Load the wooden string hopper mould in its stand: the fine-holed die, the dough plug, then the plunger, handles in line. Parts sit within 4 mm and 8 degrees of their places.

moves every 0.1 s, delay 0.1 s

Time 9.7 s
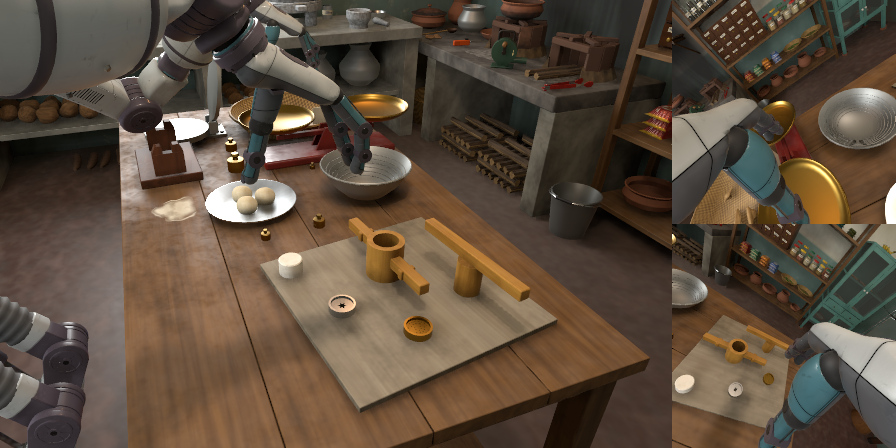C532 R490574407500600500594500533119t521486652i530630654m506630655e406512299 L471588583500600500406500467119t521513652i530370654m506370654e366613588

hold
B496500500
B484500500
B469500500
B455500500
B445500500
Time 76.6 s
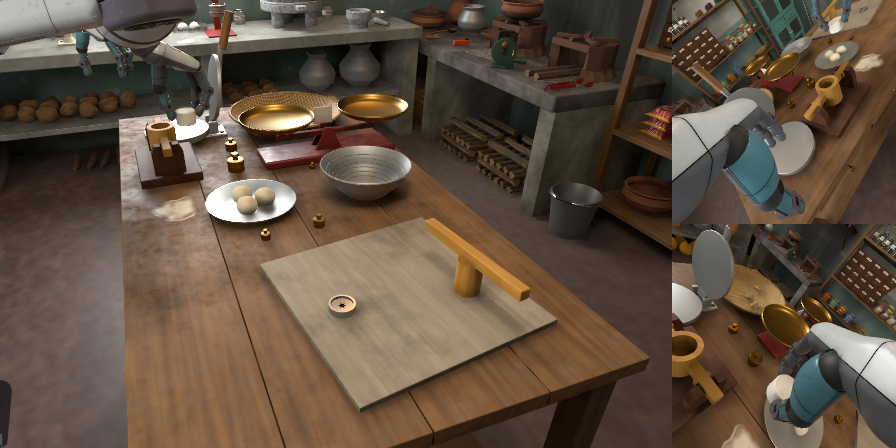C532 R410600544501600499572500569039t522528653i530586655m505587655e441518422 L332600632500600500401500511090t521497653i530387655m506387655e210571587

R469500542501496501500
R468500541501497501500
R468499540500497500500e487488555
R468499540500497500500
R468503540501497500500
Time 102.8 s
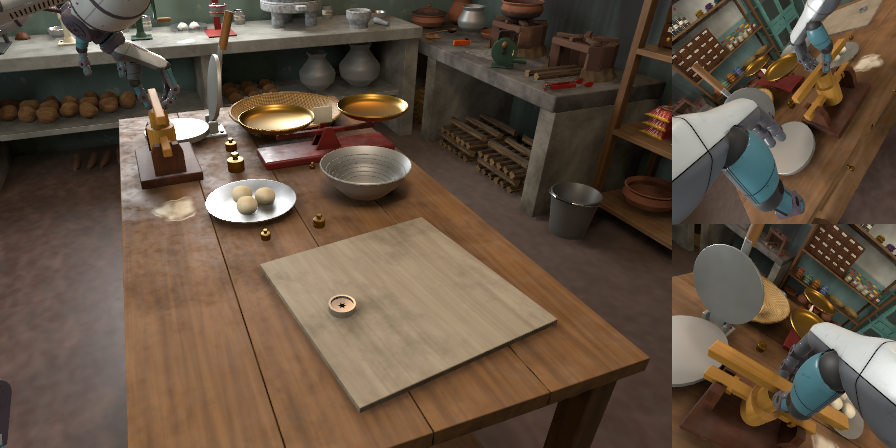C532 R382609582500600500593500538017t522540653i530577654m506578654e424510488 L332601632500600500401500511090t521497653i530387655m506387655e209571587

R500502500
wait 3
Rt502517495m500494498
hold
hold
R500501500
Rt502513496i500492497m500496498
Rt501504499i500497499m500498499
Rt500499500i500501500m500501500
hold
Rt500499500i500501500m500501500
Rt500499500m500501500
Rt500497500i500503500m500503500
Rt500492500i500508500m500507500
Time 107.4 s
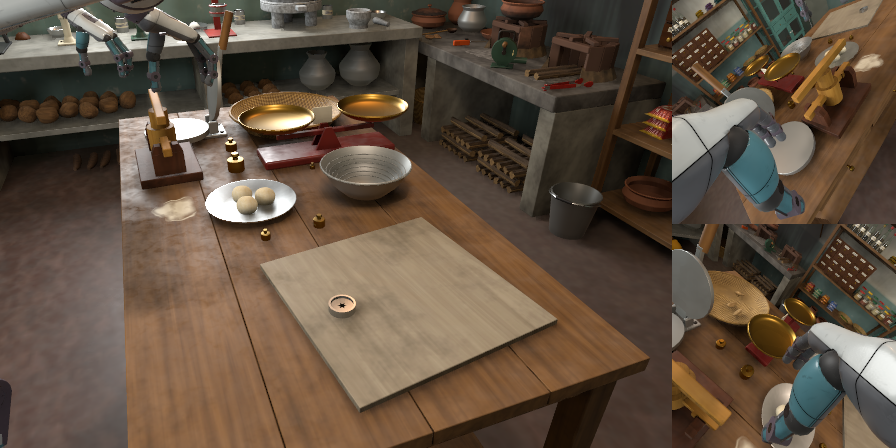C532 R412585549500600500583500556099t521498653i530617655m506618655e440511431 L332601632500600500401500511090t521497653i530387655m506387655e209571587

hold
hold
hold
hold
hold
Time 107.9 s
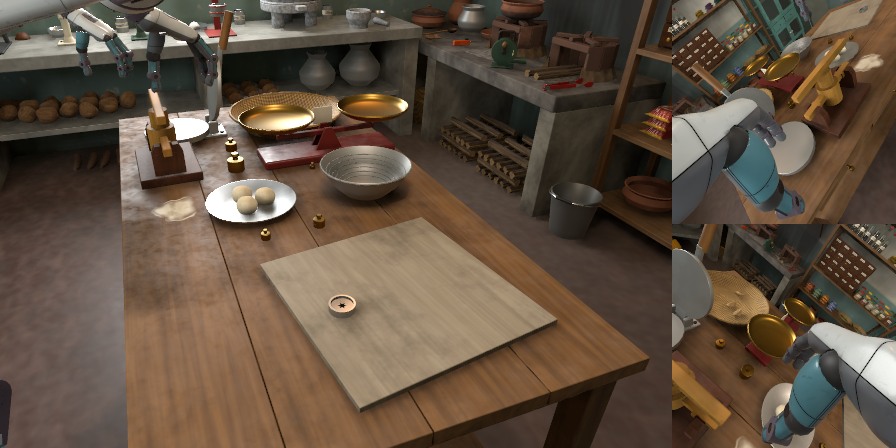C532 R412585549500600500583500556099t521498653i530617655m506618655e440511431 L332601632500600500401500511090t521497653i530387655m506387655e209571587

hold
hold
hold
hold
hold
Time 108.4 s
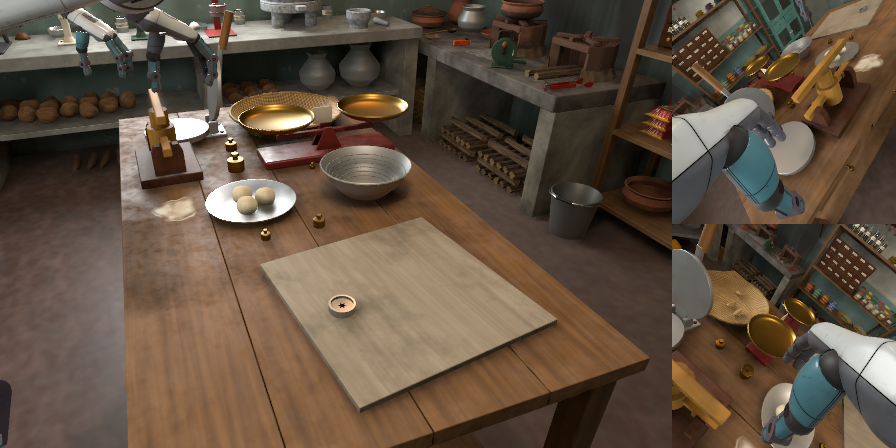C532 R412585549500600500583500556099t521498653i530617655m506618655e440511431 L332601632500600500401500511090t521497653i530387655m506387655e209571587

done
